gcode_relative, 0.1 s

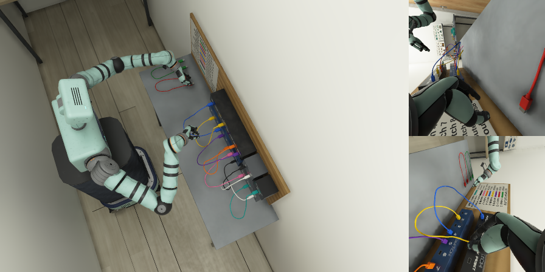R 520 -225 1119, 66 -26 -71, 38 93 1, 0, tips 13 32 105, 14 47 105, 5 37 62. L 646 175 950, 69 -13 -71, 19 98 1, 17, tips 13 -19 104, 13 -59 105, 6 -37 62. Base. Camera 301 -728 2576, 16 31 -94, 91 -41 2

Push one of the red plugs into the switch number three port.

T1 G91 G1 X0.0 Y2.0 Z0.4 A-0.2 B0.0 C0.0 S0.0
T2 G91 G1 X-0.1 Y1.8 Z-0.3 A-0.2 B-0.1 C0.0 S16.8
M100 (base) 0.9 22.9 0.0
